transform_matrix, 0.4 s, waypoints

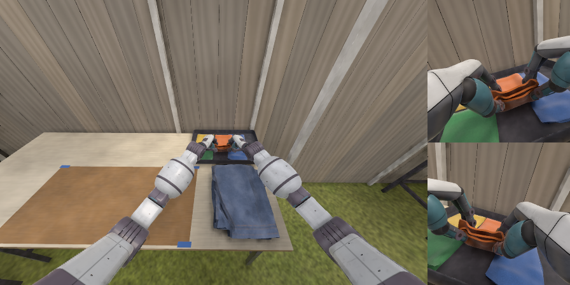R 821 -108 871, 31 39 -87, 94 -1 33, 4, tips 21 48 154, 30 71 156, 6 72 154. L 823 -14 871, 31 -39 -87, -94 0 -33, 5, tips 21 -48 153, 30 -73 155, 5 -73 154. Base. Head 0 42. Camera 121 0 1549, 74 0 -67, 0 -100 0
right matrix: -0.119 0.943 0.311 0.821 0.922 -0.012 0.388 -0.108 0.370 0.332 -0.868 0.871; gripper: 0.004; thumb: 0.021 0.048 0.154; index: 0.030 0.071 0.156; middle: 0.006 0.072 0.154
left matrix: -0.135 -0.942 0.306 0.823 -0.919 0.004 -0.394 -0.014 0.370 -0.334 -0.867 0.871; gripper: 0.005; thumb: 0.021 -0.048 0.153; index: 0.030 -0.073 0.155; middle: 0.005 -0.073 0.154
base: 0.000 0.000 0.000
head: -0.001 0.732

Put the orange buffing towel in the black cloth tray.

right matrix: -0.117 0.944 0.307 0.818 0.922 -0.012 0.388 -0.108 0.370 0.329 -0.869 0.866; gripper: 0.000; thumb: 0.023 0.067 0.148; index: 0.029 0.058 0.151; middle: 0.006 0.068 0.153
left matrix: -0.133 -0.944 0.303 0.820 -0.919 0.004 -0.394 -0.013 0.371 -0.331 -0.868 0.866; gripper: 0.000; thumb: 0.023 -0.064 0.148; index: 0.029 -0.060 0.151; middle: 0.006 -0.068 0.152
head: -0.001 0.731
